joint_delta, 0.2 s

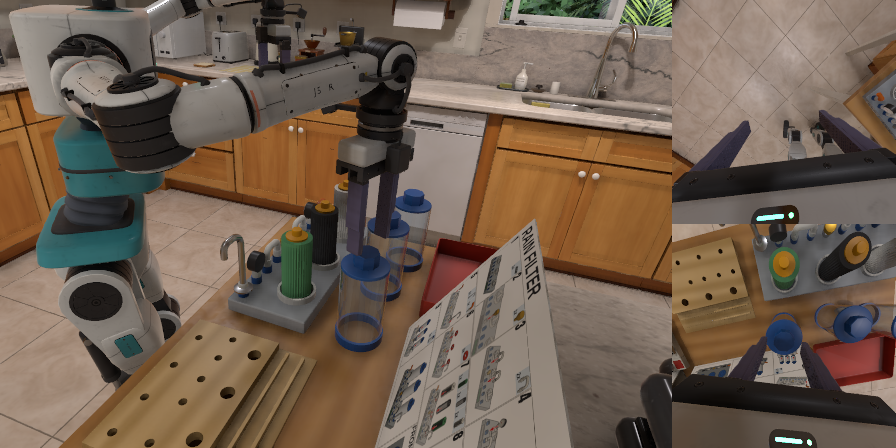R joints 91 77 -80 88 90 -101 -108, 434 -500 204, 0 0 -100, 87 49 0, 62. L joints 118 48 -101 96 -70 98 -120, 460 252 295, 0 0 -100, 21 -98 0, 128. Torso joints 397. Base. Camera 163 -1021 536, 33 82 -47, 93 -35 5

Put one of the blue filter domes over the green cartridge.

R484504495507498520503500 L500499500500500500500500 B500500500
